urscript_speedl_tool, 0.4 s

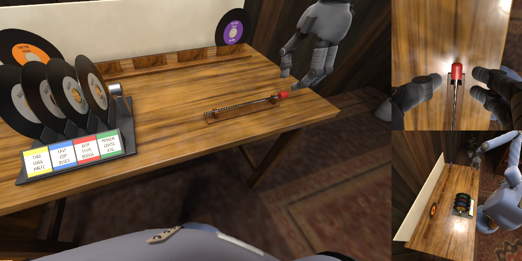R 292 242 410, 0 100 0, 32 0 -95, 41, tips 0 -33 177, 15 31 178, -15 31 178. Base. Head 8 50. Camera 1117, 0 77 64, 100 0 0

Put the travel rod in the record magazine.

speedl(in_tool([-0.054, 0.000, 0.004, 0.00, 0.00, 0.00]), a=5)
rq_move(186)
set_thumb([0.000, 0.000, 0.000])
set_index([0.000, 0.000, 0.000])
set_middle([0.000, 0.000, 0.000])
set_base([0.000, 0.000, 0.000])
set_head([0.00, 0.00])
